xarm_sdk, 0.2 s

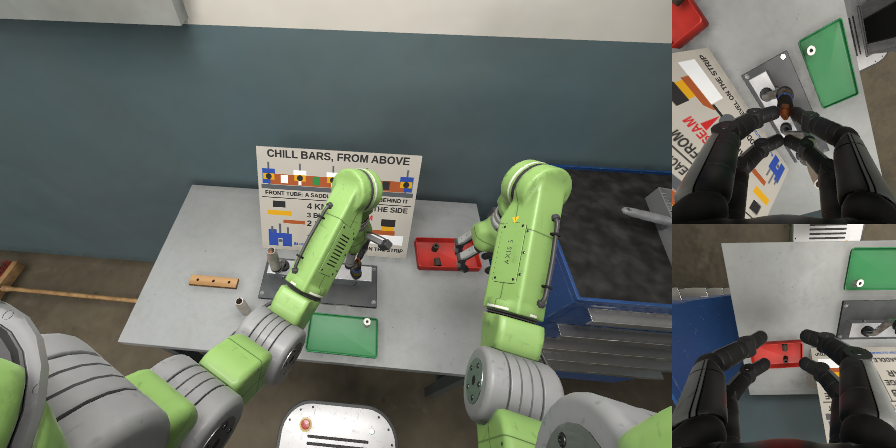R 463 -284 1042, 0 0 -100, -1 100 0, 35, tips 18 -26 146, 18 26 146, -18 26 146, -18 -25 146. L 487 0 982, 0 0 -100, -88 47 0, 10, tips 18 14 146, 18 -12 146, -18 -7 145, -18 7 144. Base. Head 5 55. Camera 105 5 1667, 57 5 -82, 9 -100 0
right.set_servo_cartesian([463.5, -283.6, 1041.7, 179.8, 0.1, -179.6])
right.set_gripper_position(239)
right.move_thumb(18.3, -25.5, 146.0)
right.move_index(18.4, 26.0, 146.2)
right.move_middle(-18.4, 25.8, 146.5)
right.move_ring(-18.4, -25.1, 146.2)
left.set_servo_cartesian([487.0, 0.0, 981.9, -179.8, 0.2, -118.0])
left.set_gripper_position(65)
left.move_thumb(18.0, 13.5, 146.3)
left.move_index(18.4, -12.1, 145.9)
left.move_middle(-18.4, -6.9, 144.7)
left.move_ring(-18.4, 7.3, 144.5)
base.move(0.0, 0.0, 0.0)
head.move(4.9, 54.9)

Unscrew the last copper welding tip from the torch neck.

right.set_servo_cartesian([463.7, -283.8, 1041.5, 179.8, 0.1, -179.6])
right.set_gripper_position(240)
right.move_thumb(18.3, -25.6, 146.0)
right.move_index(18.4, 25.8, 145.9)
right.move_middle(-18.4, 25.9, 146.4)
right.move_ring(-18.4, -25.3, 146.2)
left.set_servo_cartesian([483.9, 1.0, 981.7, -179.9, 0.2, -108.5])
left.set_gripper_position(0)
left.move_thumb(19.1, 9.6, 145.3)
left.move_index(17.4, -6.9, 144.0)
left.move_middle(-18.4, -7.6, 144.4)
left.move_ring(-18.4, 7.9, 144.2)
base.move(0.1, 0.0, 0.0)
head.move(5.0, 54.9)
